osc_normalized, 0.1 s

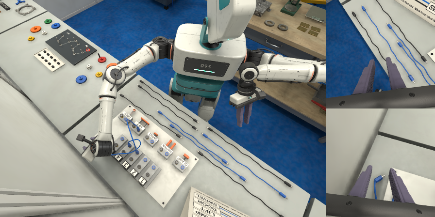R 558 -514 938, -19 -63 -76, -95 32 -2, 44. L 343 219 1057, 39 28 -88, 57 -82 0, 28. Base. Camera 737 -93 1767, -48 -9 -87, -19 98 0

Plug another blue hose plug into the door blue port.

[0.006, -0.001, -0.058, -0.015, 0.022, 0.001, 0.32, 0.000, 0.000, 0.000, 0.000, 0.000, 0.000, 0.56, 0.000, 0.000, 0.000]
